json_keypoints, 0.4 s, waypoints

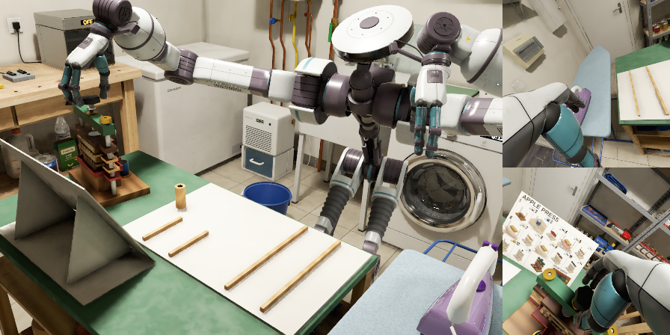R 743 -608 295, -1 -1 -100, 98 -18 -1, 60, tips 21 18 153, 34 98 155, 9 99 154. L 513 251 286, 0 0 -100, -94 -34 0, 119, tips 21 14 152, 30 -130 154, 6 -130 154. Camera 1583 394 684, -78 -44 -44, -50 87 3
{"right": {"points": [744.2, -606.0, 414.7, 703.3, -600.6, 295.1, 782.3, -615.0, 294.4], "thumb": [21.1, 17.7, 153.4], "index": [33.8, 97.9, 154.7], "middle": [9.3, 99.1, 154.5]}, "left": {"points": [513.5, 251.5, 406.2, 448.0, 227.6, 286.3, 578.7, 274.9, 286.1], "thumb": [21.4, 13.6, 151.9], "index": [29.9, -129.6, 153.6], "middle": [5.8, -130.1, 154.5]}}

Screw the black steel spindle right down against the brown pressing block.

{"right": {"points": [744.7, -607.6, 414.8, 711.4, -631.0, 295.1, 776.2, -584.8, 294.5], "thumb": [21.1, 19.2, 153.4], "index": [33.8, 97.0, 154.7], "middle": [9.3, 97.6, 154.4]}, "left": {"points": [514.0, 251.8, 405.4, 448.4, 228.0, 285.6, 579.1, 275.3, 285.2]}}
